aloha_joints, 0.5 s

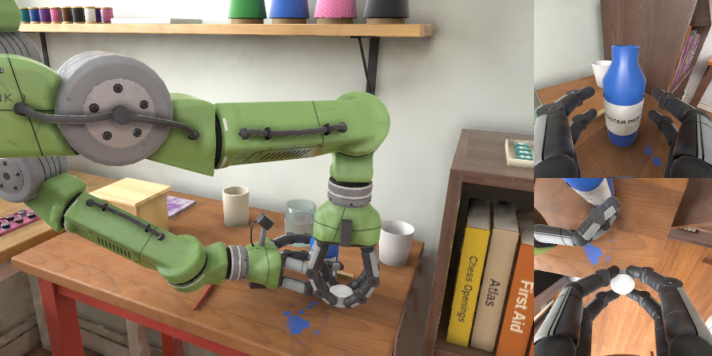R joints -11 1 71 15 147 106 -171, 548 -104 90, -1 0 -100, 86 -51 -1, 8, tips 19 -12 145, 18 12 145, -18 11 145, -18 -12 145. L joints -30 0 -3 71 56 34 24, 586 34 58, 99 -6 -13, -6 -100 0, 80, tips 19 48 146, 18 -48 147, -18 -47 147, -18 47 147. Torso joints 773. Camera 263 -590 463, 30 89 -33, 95 -32 1
[-0.528, 0.004, -0.060, 1.240, 0.978, 0.601, 0.410, 0.63, 0.019, 0.048, 0.146, 0.018, -0.048, 0.147, -0.018, -0.047, 0.147, -0.018, 0.047, 0.147, -0.198, 0.020, 1.242, 0.255, 2.562, 1.842, -2.986, 0.06, 0.019, -0.012, 0.145, 0.018, 0.012, 0.145, -0.018, 0.011, 0.145, -0.018, -0.012, 0.145, 0.773]

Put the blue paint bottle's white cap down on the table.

[-0.528, 0.003, -0.060, 1.241, 0.979, 0.602, 0.410, 0.63, 0.019, 0.048, 0.146, 0.018, -0.048, 0.146, -0.018, -0.048, 0.147, -0.018, 0.048, 0.147, -0.191, 0.085, 1.026, 0.273, 2.642, 1.656, -2.908, 0.00, 0.016, 0.000, 0.140, 0.022, -0.006, 0.136, -0.014, -0.006, 0.136, -0.014, 0.005, 0.136, 0.773]
